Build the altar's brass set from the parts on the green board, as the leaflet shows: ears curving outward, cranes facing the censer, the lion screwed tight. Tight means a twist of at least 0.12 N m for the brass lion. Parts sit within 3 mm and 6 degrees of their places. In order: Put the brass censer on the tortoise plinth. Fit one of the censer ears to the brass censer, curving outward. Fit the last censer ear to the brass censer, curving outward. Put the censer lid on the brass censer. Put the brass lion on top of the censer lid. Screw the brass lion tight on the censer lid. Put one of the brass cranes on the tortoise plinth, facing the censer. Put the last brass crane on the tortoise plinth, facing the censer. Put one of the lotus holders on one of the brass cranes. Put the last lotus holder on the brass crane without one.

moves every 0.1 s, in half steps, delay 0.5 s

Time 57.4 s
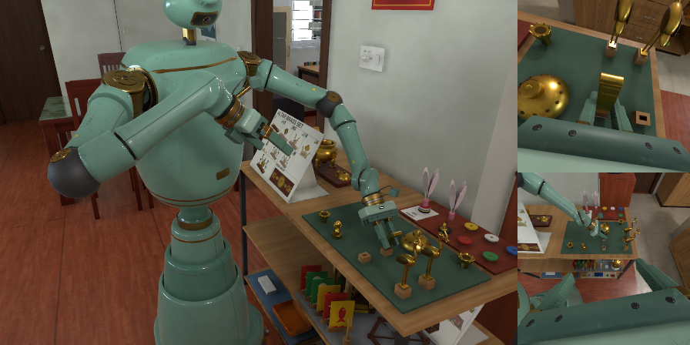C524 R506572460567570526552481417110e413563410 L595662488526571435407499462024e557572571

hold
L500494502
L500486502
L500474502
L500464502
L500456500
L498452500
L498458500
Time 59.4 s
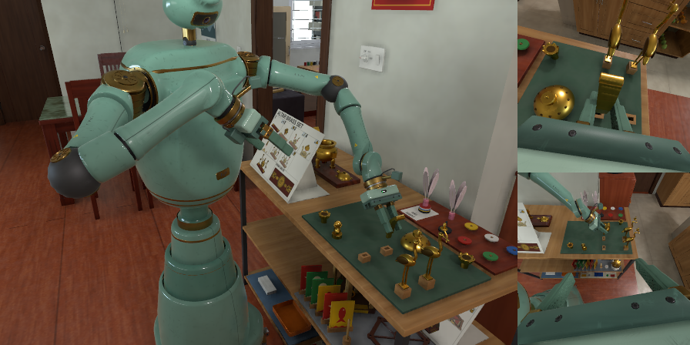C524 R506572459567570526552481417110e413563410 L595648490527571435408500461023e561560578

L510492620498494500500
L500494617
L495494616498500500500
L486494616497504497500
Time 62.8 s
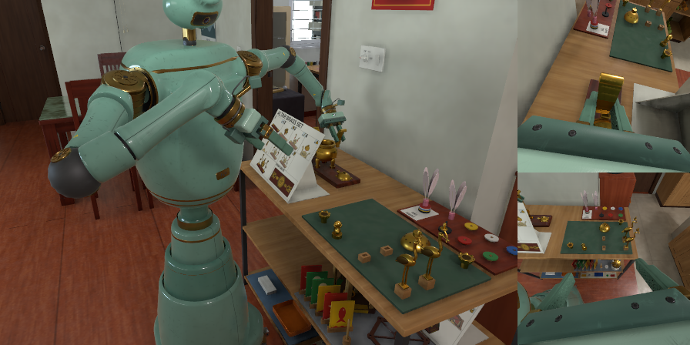C524 R506572460567570526552480417110e413563410 L585632640528571435408500460024e523543651

L490504498
L491504496499502498500
L493504496
L494506499498500500500
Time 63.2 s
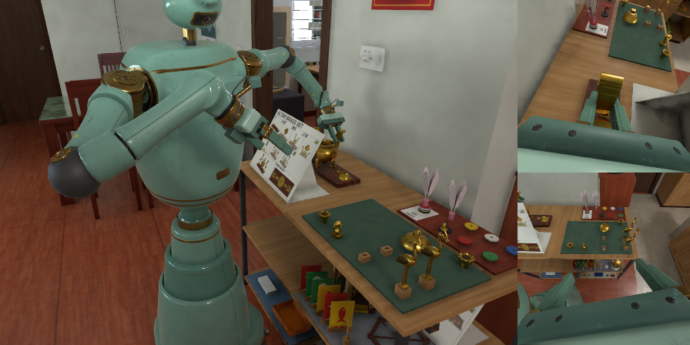C524 R506572460567570526552480417110e413563410 L584633640529570435408500460024e522543652

L496508499
L498510500
L500510500
L500510502
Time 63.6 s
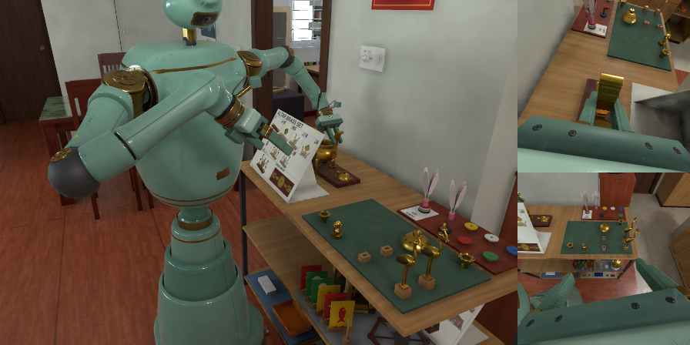C524 R506572460567570526552480417110e413563410 L582634639529569434408501461024e522543652

L500510500
L498510500
L500510500
L500510500
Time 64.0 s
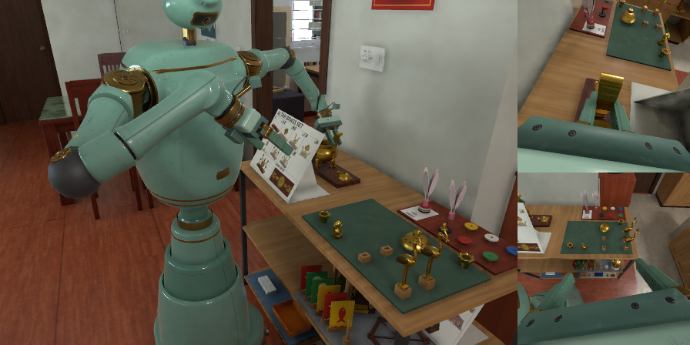C524 R506572460567570526552480417110e413563410 L581636639529568433408501461024e523544651

L500510500
L500510500
L500508500
L500508500
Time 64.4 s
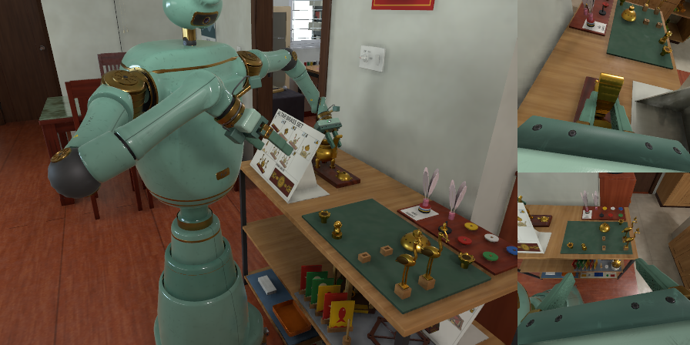C524 R506572460567570526552480417110e413563410 L581638639529569433408501461024e525546650

L500506500
hold
hold
hold
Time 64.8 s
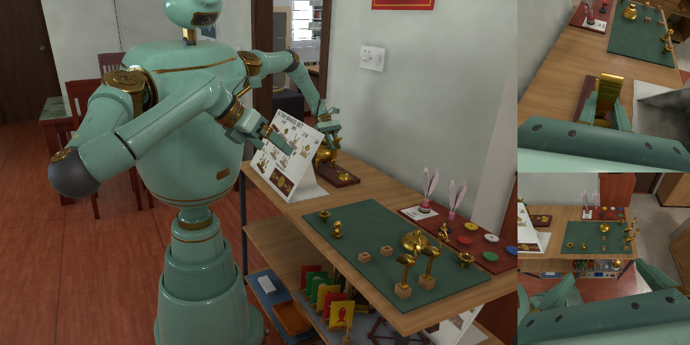C524 R506572460567570526552480417110e413563410 L581641639529568433408501461024e527547649

L500500500500500500524
L500498500
hold
hold
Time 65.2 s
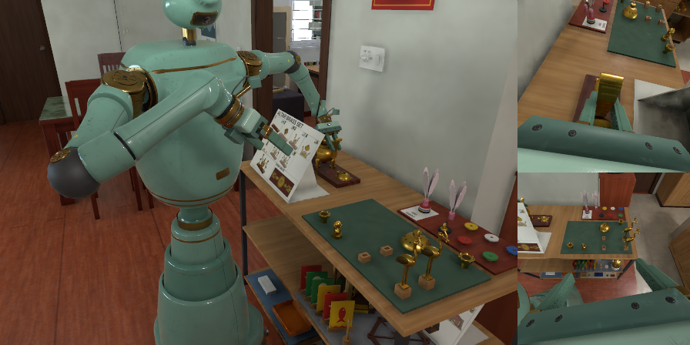C524 R506572460567570526552480417110e413563410 L581641639530568433408501460024e528548648

hold
hold
hold
L497492505e504494501
L493484511e499488506
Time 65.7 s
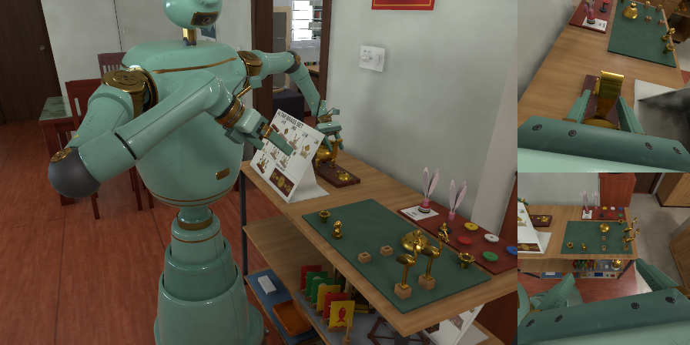C524 R506572460567570526552481417110e413563410 L582641639530568433408501460048e528548648

L492474517e486482509
Re500500498 L491466519e480478514
L494458509
L499458494498500500513
L511462470498498500500
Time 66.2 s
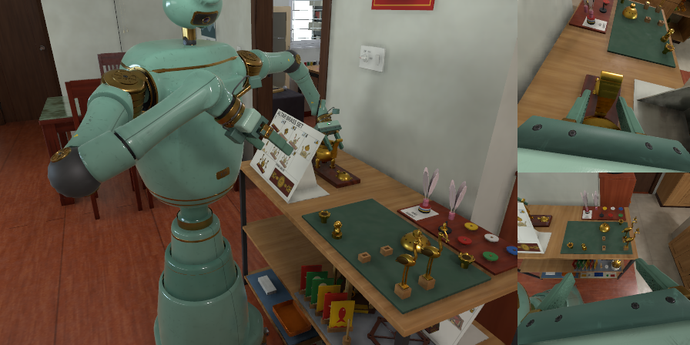C524 R506572460567570526552480417110e413562410 L581640640530568433408501460048e527546649

L522468444496496499500
L533474415497494497500
L540480394497494497500
L542488385494494499500
